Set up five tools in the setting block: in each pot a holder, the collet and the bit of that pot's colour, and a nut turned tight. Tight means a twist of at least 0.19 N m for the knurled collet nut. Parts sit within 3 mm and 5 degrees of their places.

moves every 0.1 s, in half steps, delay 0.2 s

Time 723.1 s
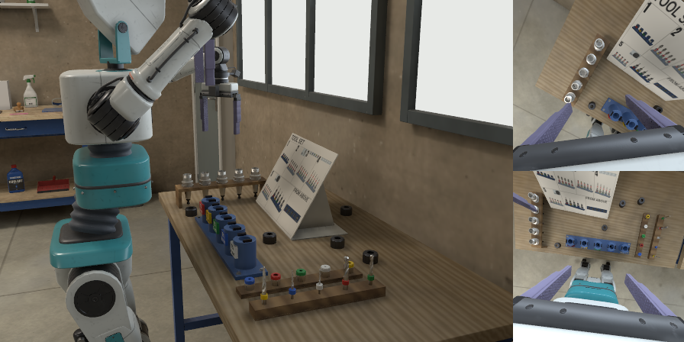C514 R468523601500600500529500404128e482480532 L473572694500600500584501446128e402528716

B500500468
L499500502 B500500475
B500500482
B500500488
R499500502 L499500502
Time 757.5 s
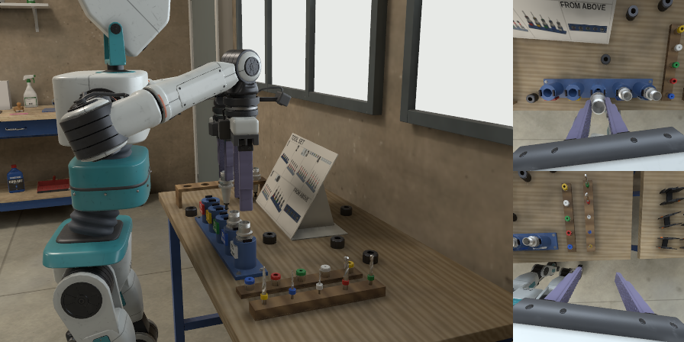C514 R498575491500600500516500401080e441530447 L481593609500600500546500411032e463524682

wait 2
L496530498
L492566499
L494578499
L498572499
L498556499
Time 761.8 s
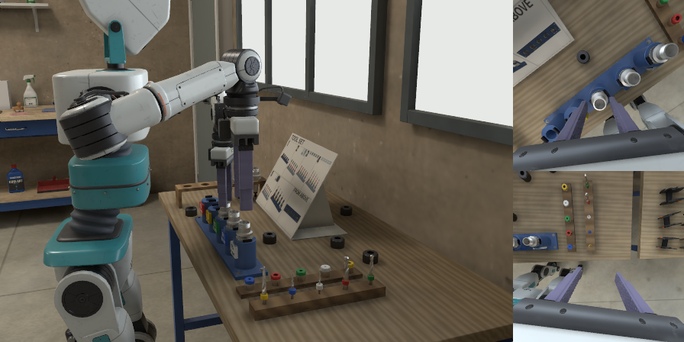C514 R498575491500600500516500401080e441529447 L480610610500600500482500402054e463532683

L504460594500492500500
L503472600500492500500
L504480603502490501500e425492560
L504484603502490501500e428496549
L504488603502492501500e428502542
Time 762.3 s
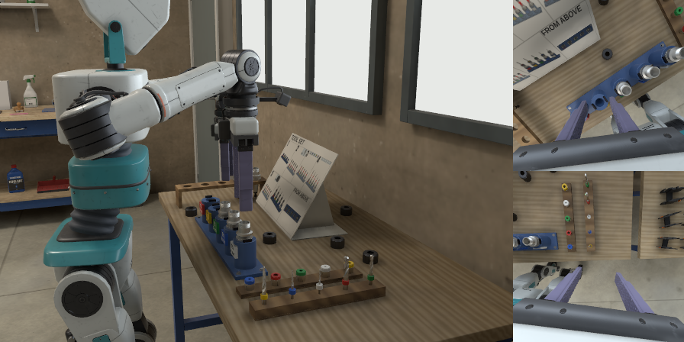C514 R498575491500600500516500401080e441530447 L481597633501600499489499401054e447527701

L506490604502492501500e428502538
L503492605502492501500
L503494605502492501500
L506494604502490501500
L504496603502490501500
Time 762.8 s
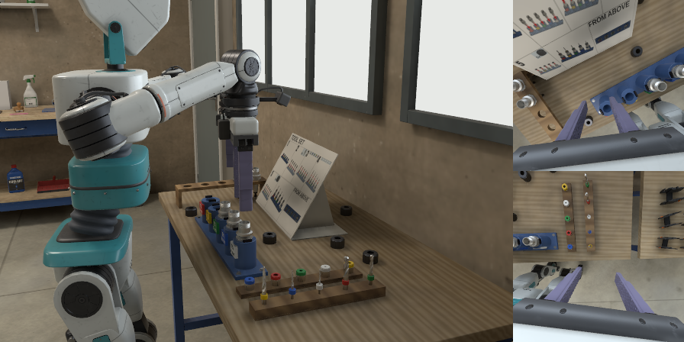C514 R498575491500600500516500401080e441530447 L482594662500600500497500400054e426528713

L504496603501492498500
L503498605501492498500
L505502605502492501500
L506508604502492501500
L504512603503490499500e484498502
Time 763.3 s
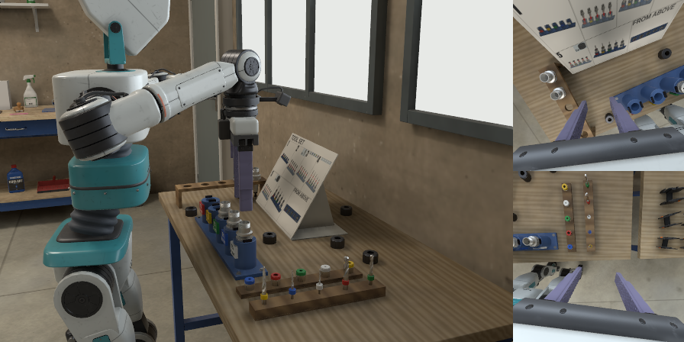C514 R498575491500600500516500401080e441530447 L483593691500600499505499400054e412530717

L503522600503490499500
L504532594503492499500
L504548570503494499500
L504556544503494499500
L502546521
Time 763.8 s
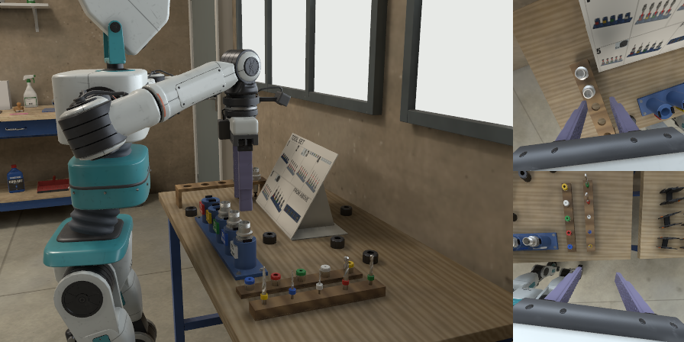C514 R498575491500600500516500401080e441530447 L484598719500600499514499401054e409531717

L500530504
L501516498
hold
hold
hold
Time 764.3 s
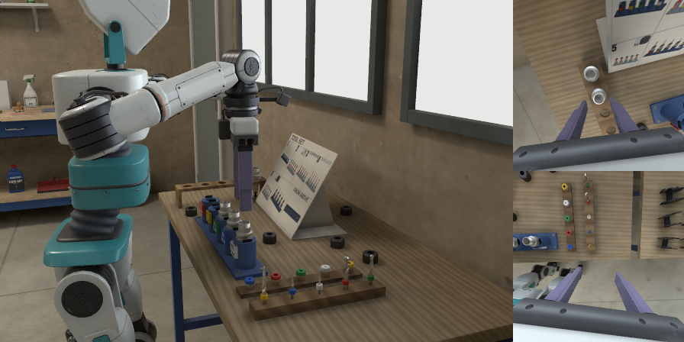C514 R498575491500600500516500401080e441530447 L484608725500600500516500401054e410534717

hold
L503524499
L505548498
L504550500
L502538501
L499522502
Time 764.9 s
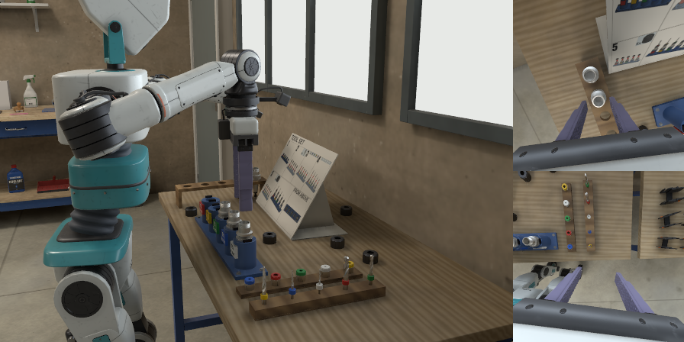C514 R498575491500600500516500401080e441530447 L485613724500600500516500401054e411535717

L500512500
hold
hold
L500500500500500500460
L500500500500500500460
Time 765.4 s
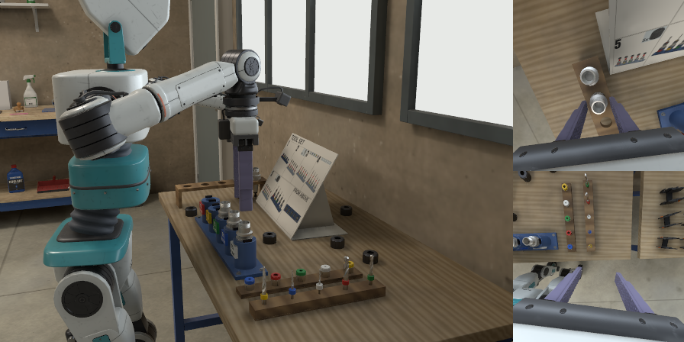C514 R498575491500600500516500401080e441530447 L485619725500600500516500401054e412536717

L500500500500500500460
L500500500500500500460
hold
hold
hold
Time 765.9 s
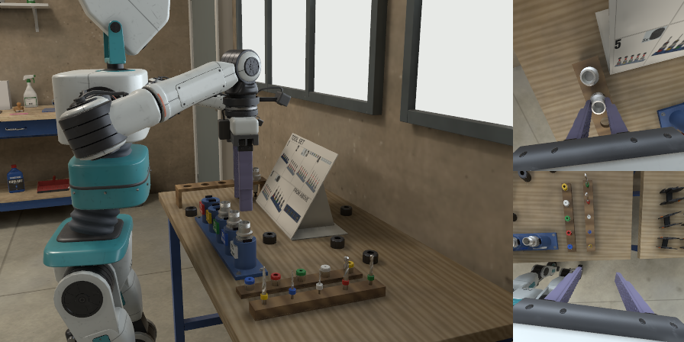C514 R498575491500600500516500401080e441530447 L485619725500600500516500401031e412536717

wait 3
L500470500
L498436499
L502406496498496499500
L500392491498492499500e494474499
L499392478500492500500e494474499
L496400461500492500500e498478499
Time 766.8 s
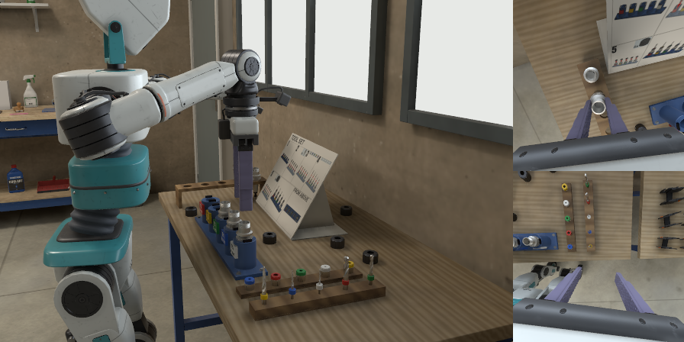C514 R498575491500600500516500401080e441530447 L485605724500600500518500402031e410534717

L490416439500492500500
L490432419500492500500
L488454405500492500500
L488470396498492499500
L487484393497492501500
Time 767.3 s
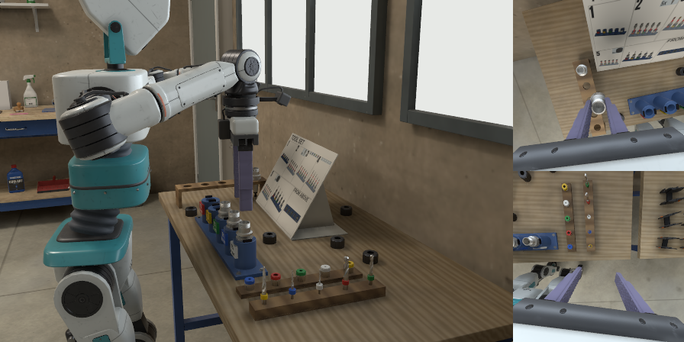C514 R498575491500600500516500401080e441530447 L483582709500600501526501404031e409529717

L486494390497492501500
L486504390499492502500e527488494
L486508390499492502500e535482491
L488510391497490501500
L487512393498490499500
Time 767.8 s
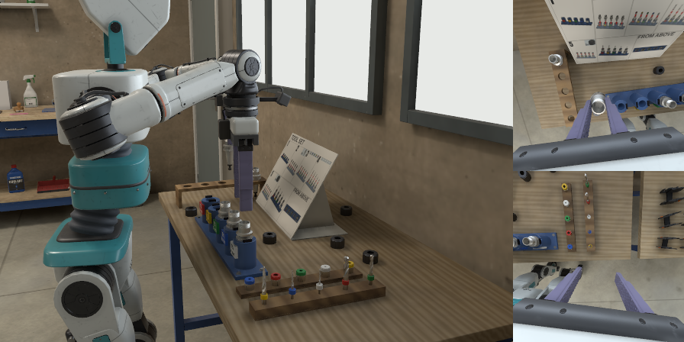C514 R498575491500600500516500401080e441530447 L479580679500600501534501406031e414527716

L485514392498492499500
L486514390497492501500
L486516390497492501500
L489518394497492501500e576486458
L488522409497494501500e568490456
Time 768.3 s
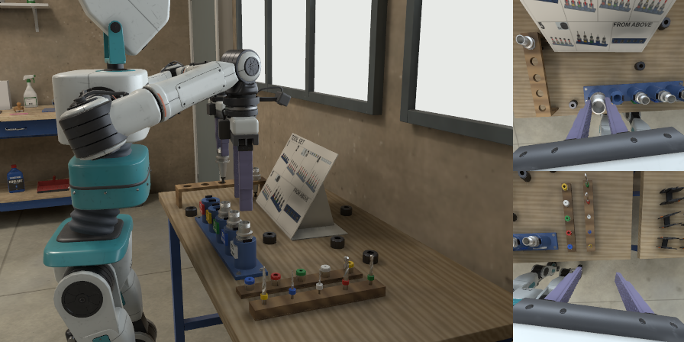C514 R498575491500600500516500401080e441530447 L475584650500600501542500409031e429523711

L490526430498494499500e552494462
L494528460
L499522487
L501512498
hold
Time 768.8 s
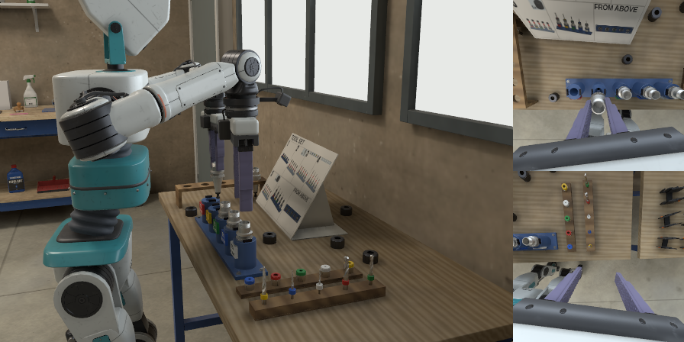C514 R498575491500600500516500401080e441530447 L472591631501600500546500411031e445522701

hold
hold
hold
L498532499
L496566500
L496580500
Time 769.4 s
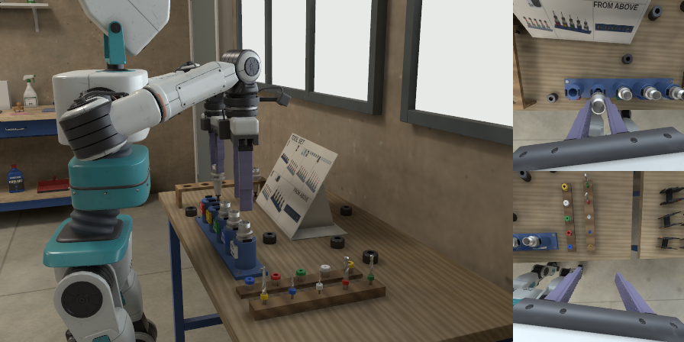C514 R498575491500600500516500401080e441530447 L473593631501600500546499411031e445523701

L497574501
L498556499
L500536500
L500520500
L500512500
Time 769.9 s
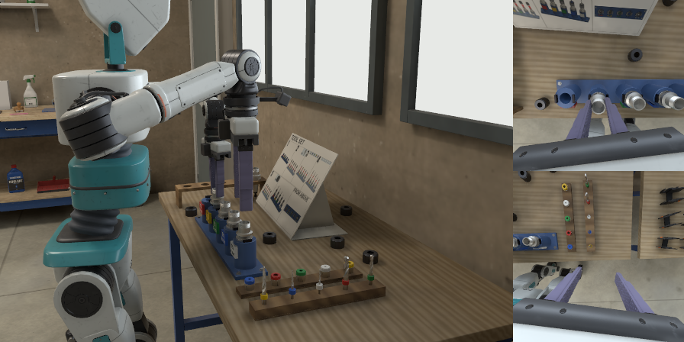C514 R498575491500600500516500401080e441530447 L472613631500600500546500411031e446533701

L500506500
L500506500502502501500
L500506500502516501500
L500506500500530500500e503498499
L498506499499536502500
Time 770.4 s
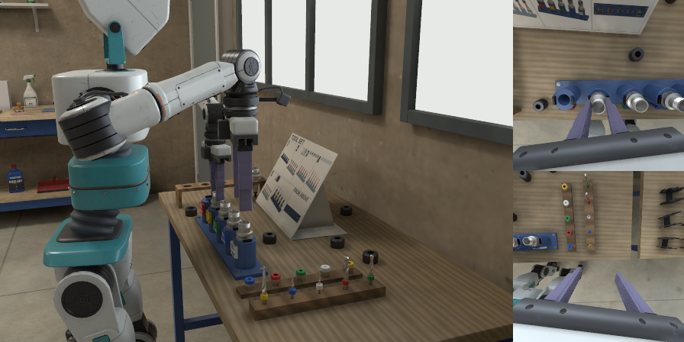C514 R498575491500600500516500401080e441530447 L472615631500600500544500410031e447534701

L498506499500536500500
L498504499500536500500
L498502499500536500500
L500498500500536500500e501492498
L500496500500538500500
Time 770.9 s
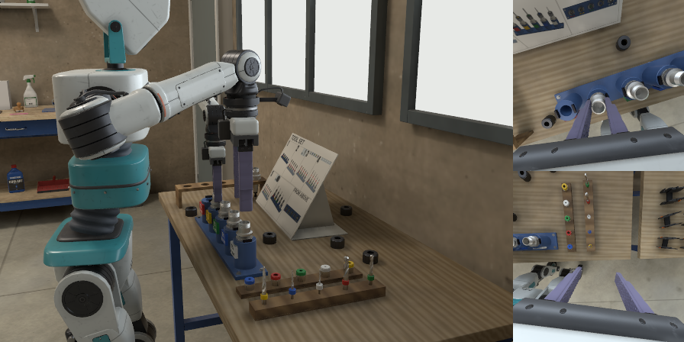C514 R498575491500600500516500401080e441529447 L472616631500600500512500401031e447534701

L500496500500494500500
hold
hold
hold
hold
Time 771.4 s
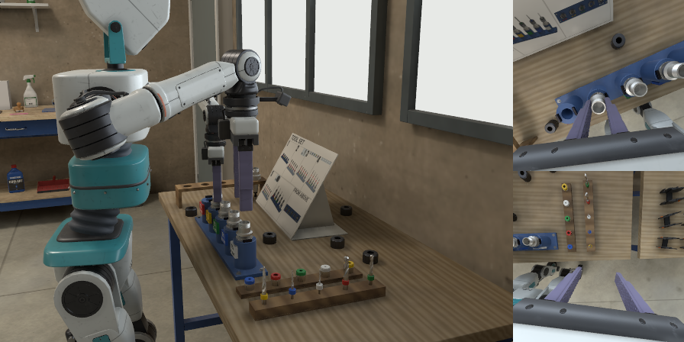C514 R498575491500600500516500401080e441530447 L472616631500600500506499400031e447534701

L498500499
L498506499502500501523
hold
hold
hold
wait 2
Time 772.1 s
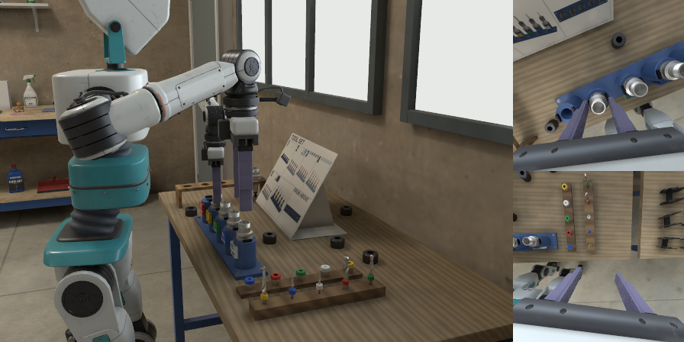C514 R498575491500600500516500401080e441530447 L472617631500600500506500400055e447534700

L499472502
L502442510
L510432535500498500500
L519436561500496500500
L523446581
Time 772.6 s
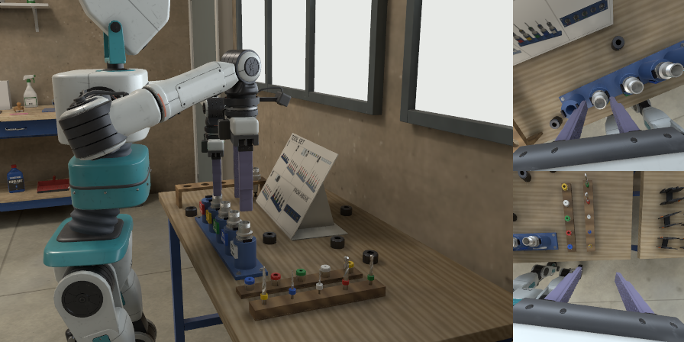C514 R498575491500600500516500401080e441530447 L472608633500600500506500400054e446531702

L525460590500498500500
L528472594500496500500
L529478596
L528484598502498501500e455496517
L528488598502496501500
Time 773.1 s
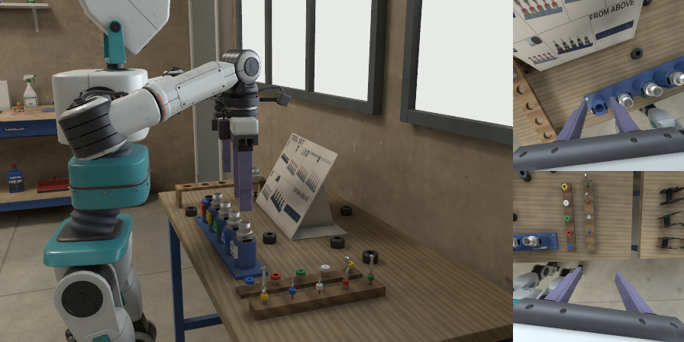C514 R498575491500600500516500401080e441530447 L479596657501600499509499400054e429528711

L528490598
L528492598
L530494599503498499500
L530496599503496499500
L530498599503496499500
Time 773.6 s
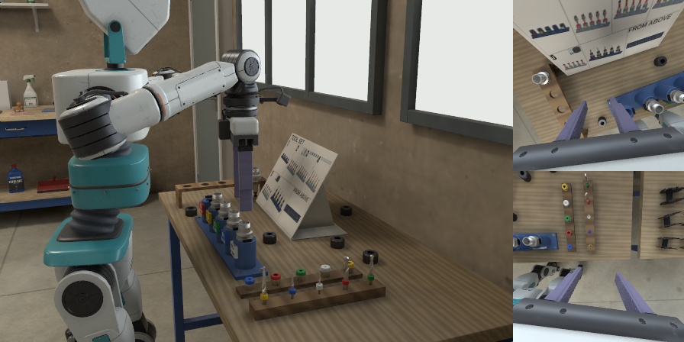C514 R498575491500600500516500401080e441529447 L487593684500600499511499401054e419528715

L530502599
L528506598503498499500e515496496
L528512598503496499500e520492494
L530522595
L528534589503498499500
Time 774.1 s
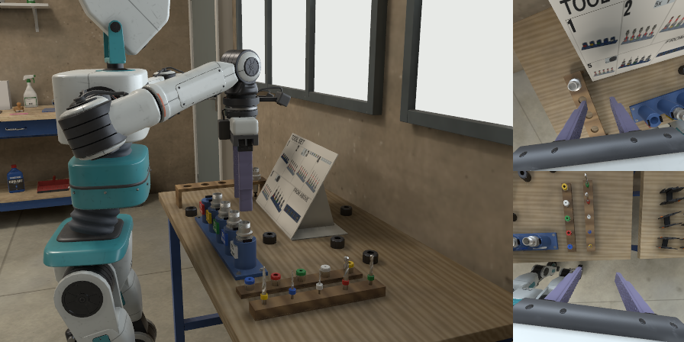C514 R498575491500600500516500401080e441530447 L495594712500600499514499401054e420529715

L522546567503498499500
L514554542503498499500
L507546519503498499500
L505532504
L502516501
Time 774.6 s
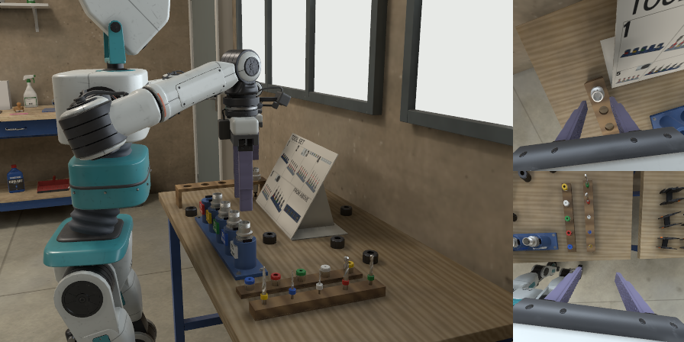C514 R498575491500600500516500401080e441530447 L500605730499600499516500401054e427531712

hold
hold
hold
hold
L503526499
L503550499
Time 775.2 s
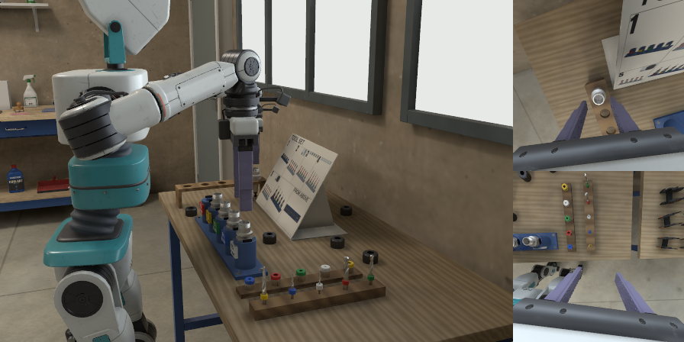C514 R498575491500600500516500401080e441530447 L500608730500600500516500401054e428533712

L503552499
L501538498
L500522500
L500510500
L500504500
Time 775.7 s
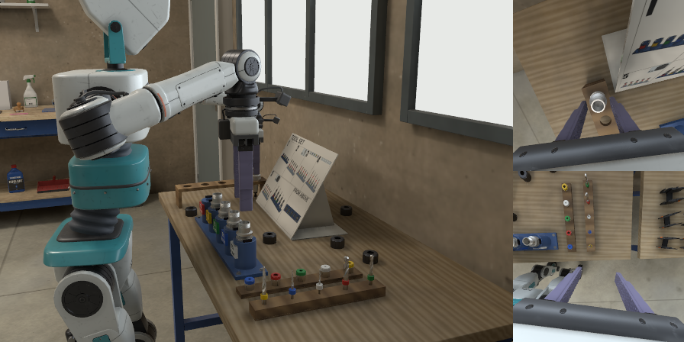C514 R498575491500600500516500401080e441530447 L501619730500600500516500401054e429537711

hold
L500500500500500500460
L500500500500500500460
L500500500500500500460
hold
L500500500500500500460
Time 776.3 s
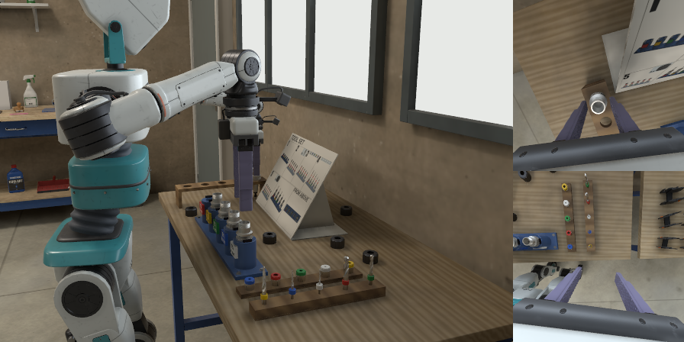C514 R498575491500600500516500401080e441530447 L501619730500600500516500401053e430537711

L500500500500500500490
L500500500500500500490
L500500500500500500490
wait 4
L500472500
L500440500
Re502500501 L501410498500496500500e491464505
L499396493500492500500e490460502
